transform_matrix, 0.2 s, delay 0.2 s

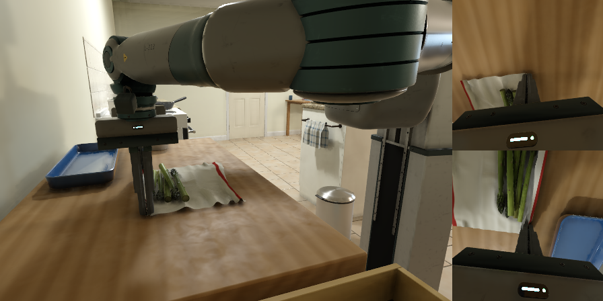R 689 29 17, 0 0 -100, 98 19 0, 2. L 642 269 16, -1 1 -100, 98 20 0, 2. Base. Camera 539 742 235, -10 -96 -24, -99 11 -2
right matrix: -0.193 0.981 0.002 0.689 0.981 0.193 -0.002 0.029 -0.002 0.001 -1.000 0.017; gripper: 0.002
left matrix: -0.201 0.980 -0.006 0.642 0.980 0.201 0.006 0.269 0.007 -0.004 -1.000 0.016; gripper: 0.002
base: 0.000 0.000 0.000

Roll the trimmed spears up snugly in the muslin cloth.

right matrix: -0.192 0.981 -0.001 0.709 0.981 0.192 -0.003 0.032 -0.003 -0.001 -1.000 0.019; gripper: 0.009
left matrix: -0.201 0.980 -0.007 0.662 0.980 0.201 0.005 0.273 0.006 -0.006 -1.000 0.017; gripper: 0.009
